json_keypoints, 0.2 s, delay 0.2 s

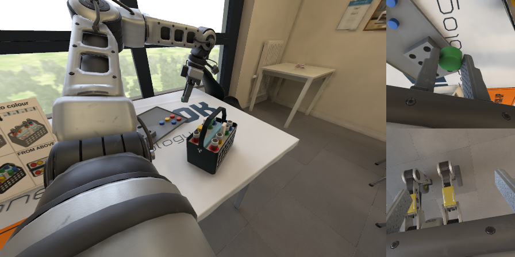R 351 -199 1047, 0 0 -100, 0 -100 0, 110. L 327 518 985, -30 13 -94, -41 -91 0, 29. Base. Head 58 36. Camera 87 74 1191, 43 69 -59, 85 -53 0
{"right": {"points": [350.9, -198.6, 1166.6, 351.0, -133.7, 1046.6, 351.0, -263.7, 1046.7]}, "left": {"points": [363.7, 501.8, 1098.5, 317.2, 495.3, 985.4, 337.2, 540.1, 985.2]}, "base": [0.0, 0.0, 0.000], "head": [1.012, 0.627]}

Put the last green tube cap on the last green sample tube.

{"right": {"points": [350.9, -198.2, 1167.0, 350.9, -133.2, 1047.0, 350.9, -263.2, 1047.0]}, "left": {"points": [423.2, 453.6, 1111.5, 382.7, 455.2, 998.1, 388.8, 474.8, 998.0]}, "head": [1.010, 0.627]}
